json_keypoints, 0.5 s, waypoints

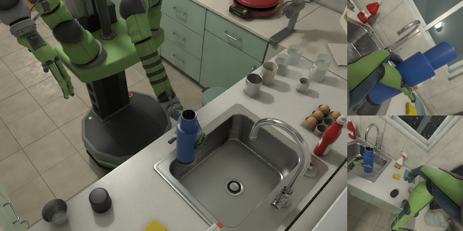R 498 -471 453, 0 0 -100, 100 0 0, 118, tips 15 -28 141, 23 110 144, 6 110 144. L 760 -198 165, 61 -79 -1, -79 -61 0, 76, tips 15 3 146, 23 -88 144, 6 -88 144. Camera 1202 -651 1046, -48 44 -76, 67 74 1
{"right": {"points": [497.9, -470.9, 573.5, 428.6, -470.7, 453.6, 566.7, -470.7, 453.3], "thumb": [15.1, -27.7, 140.8], "index": [23.2, 110.2, 143.8], "middle": [6.2, 110.4, 143.8]}, "left": {"points": [686.6, -102.8, 165.6, 721.3, -227.4, 164.8, 797.9, -168.7, 164.9], "thumb": [15.1, 3.3, 146.1], "index": [22.5, -87.8, 144.2], "middle": [5.8, -88.4, 144.2]}}

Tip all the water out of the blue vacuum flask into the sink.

{"right": {"points": [497.7, -470.9, 573.9, 428.6, -470.9, 454.0, 566.7, -470.9, 453.8]}, "left": {"points": [718.0, -9.4, 172.2, 776.6, -120.0, 152.6, 832.7, -62.6, 164.9], "thumb": [18.0, -26.7, 149.0], "index": [20.9, -59.2, 138.9], "middle": [5.9, -73.1, 140.8]}}
